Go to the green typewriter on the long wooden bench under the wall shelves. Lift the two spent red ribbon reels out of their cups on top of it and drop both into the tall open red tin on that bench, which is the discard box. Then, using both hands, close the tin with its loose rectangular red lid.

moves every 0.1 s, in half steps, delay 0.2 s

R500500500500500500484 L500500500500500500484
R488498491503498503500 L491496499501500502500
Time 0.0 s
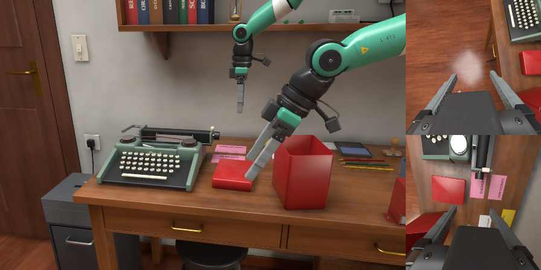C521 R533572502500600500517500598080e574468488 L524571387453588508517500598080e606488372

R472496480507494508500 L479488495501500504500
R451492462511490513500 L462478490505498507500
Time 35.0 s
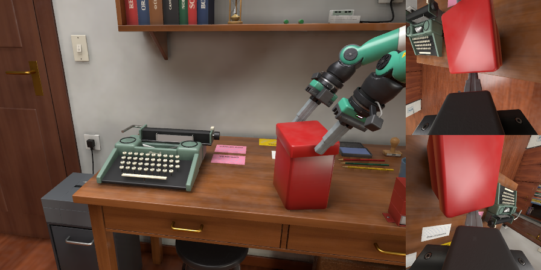C521 R569577466442581499419442498000e652493446 L573578422459585532590543502000e605493351

R504528488492498503500 L499512522
R506528487 L498514520
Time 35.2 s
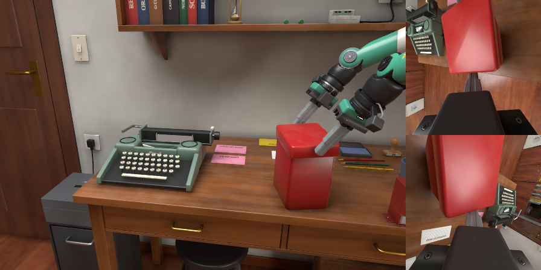C521 R569579466440580498420440500000e651493446 L574579422457585530589545501000e605493353

R505526485 L498516520
R505524485 L498514520507502502500
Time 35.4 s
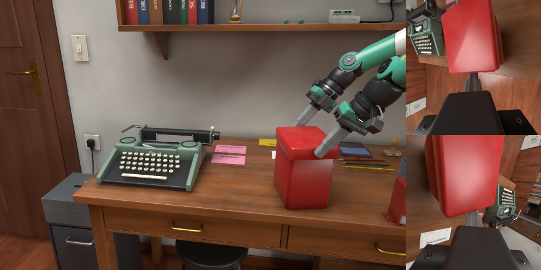C521 R569581466438579497421438500000e650493447 L573581422456585529589547500000e605493355

R504520486 L498510520
R505516485 L498504520
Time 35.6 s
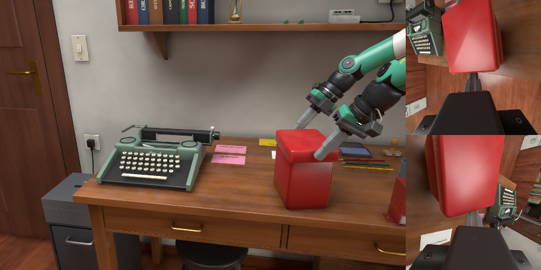C521 R569583466438579497421438501000e648493447 L573583422456585529588547499000e605493356

L498500520
R504506486 L498496520
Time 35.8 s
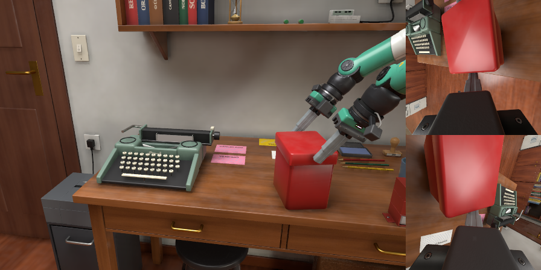C521 R569585466438579497421438501000e647493448 L573584422455585529588547500000e605493358

hold
hold
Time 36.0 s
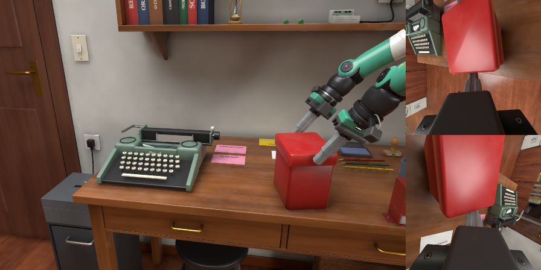C521 R569585466438579497421438500000e646493449 L573585422455584529588547500000e605493358

hold
R506502494 L500492513
R505500502 L499488504
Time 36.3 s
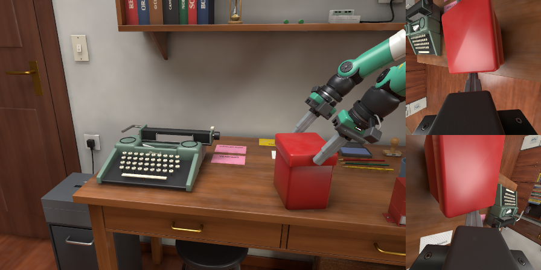C521 R569585466438579497421438500000e646493449 L573585422455584529588547500000e605493358

R505496513 L499484492
R501490521 L500484481
